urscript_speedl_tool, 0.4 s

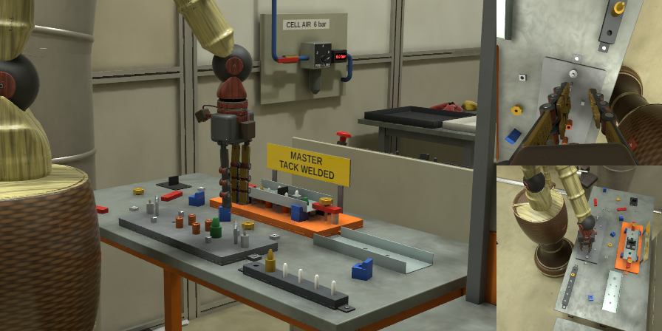R -32 403 1620, 0 100 1, -56 1 -83, 32. Base. Camera 530, 0 20 98, 100 0 0

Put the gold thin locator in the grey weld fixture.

speedl(in_tool([0.244, 0.136, 0.017, 0.00, -0.01, 0.00]), a=5)
rq_move(194)
set_base([0.000, 0.000, 0.000])
